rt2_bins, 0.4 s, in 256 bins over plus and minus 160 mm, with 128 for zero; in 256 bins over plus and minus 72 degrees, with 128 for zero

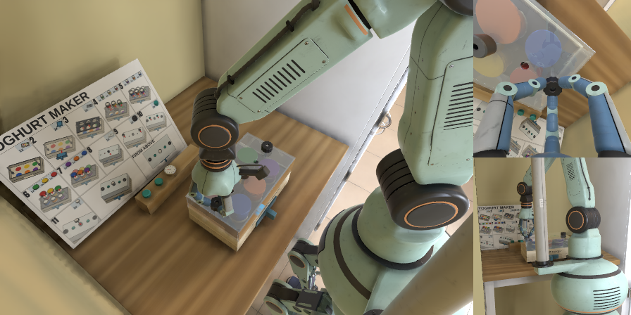R 293 186 968, 0 0 -100, -9 100 0, 23, tips 0 -18 145, 18 9 145, -17 10 146. Base. Camera 85 437 1527, 34 -53 -78, -81 -59 4

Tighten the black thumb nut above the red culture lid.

0 128 128 128 129 129 39 241 128 128 128 128 128 128 128 128 128 128 128 128
